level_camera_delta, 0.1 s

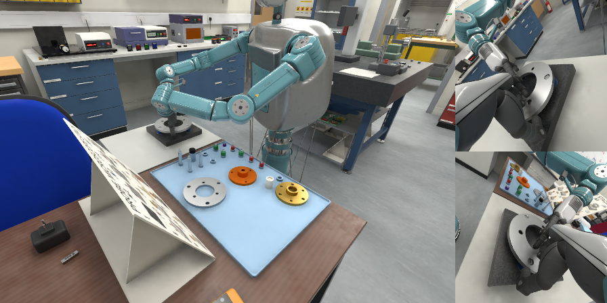R -250 471 1031, 3 100 1, 20 0 -98, 30, tips 16 16 107, 16 78 107, 6 44 74. L -225 474 905, 2 100 2, 20 2 -98, 30, tips 16 -16 107, 16 -78 108, 6 -43 74. Base. Camera 514, 2 53 85, 100 -3 0

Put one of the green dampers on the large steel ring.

R500493500500500500501t499499500i499500500m500500499 L500493500500500500499t500501500i500500500m500500500 B500500500
